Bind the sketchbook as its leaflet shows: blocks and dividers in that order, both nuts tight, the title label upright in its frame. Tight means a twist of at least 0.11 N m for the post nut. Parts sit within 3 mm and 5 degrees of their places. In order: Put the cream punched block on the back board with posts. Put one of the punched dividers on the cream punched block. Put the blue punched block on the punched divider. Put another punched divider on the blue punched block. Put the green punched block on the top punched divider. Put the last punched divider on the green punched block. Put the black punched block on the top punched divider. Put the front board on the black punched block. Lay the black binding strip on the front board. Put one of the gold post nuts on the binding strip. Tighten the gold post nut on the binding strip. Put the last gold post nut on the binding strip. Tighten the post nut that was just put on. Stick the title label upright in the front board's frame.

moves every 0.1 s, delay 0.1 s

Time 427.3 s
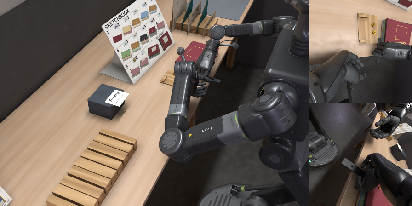C541 R558759580493600503457500409016t516525606i517568607m506543574r490540566l478539559e644704606 L553735543583538542551418474019t515470625i521436626m504437626r488436622l473434609e517722442

Rt501503499i501496499m500500499r499500498l501500499
Rt501506499i501494499m500500497r499500497l501500497
Rt501508498i501492498m500500497
Rt501507498i501493498m500500497r500500497l501500497
Rt501506499m500500497r500500497
Ri501494498m500500497l500500498
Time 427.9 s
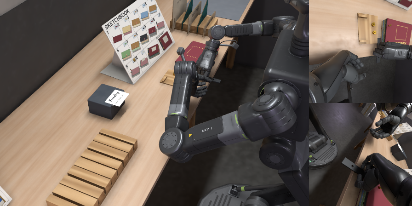C541 R558759580494600503457500410009t517529605i518563606m506543570r490540563l479539557e644704606 L553735543583538542551418474019t515470625i521436626m504437626r488436622l473434609e517722442

Rt500507498i501493498m500500497r500500497l500500498
Ri501492498m500500497l500500498
Rm500500497r500501497l500501498
hold
Rt500507497m500501498r500501498l500501498
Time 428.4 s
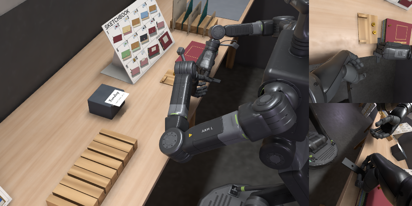C541 R558759580494600503458500409008t518530606i518563607m506543566r490540559l479540553e644704606 L553735543583538542551418474019t515470625i521436626m504437626r488436622l473434609e517722442

hold
R500498499
R500494499m500501499r500501499l500501499
R499488498e500493503
R498482496
R498476496r499501499
